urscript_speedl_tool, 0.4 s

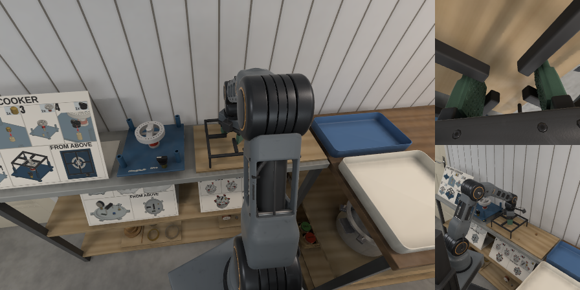R 57 535 549, 0 100 0, 79 0 -62, 55. Base. Head -27 47. Camera 1407, 0 73 68, 100 0 0

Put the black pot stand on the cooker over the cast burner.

speedl(in_tool([-0.001, -0.001, -0.042, 0.00, 0.00, -0.01]), a=5)
rq_move(133)
set_base([0.000, 0.000, 0.000])
set_head([0.00, 0.00])
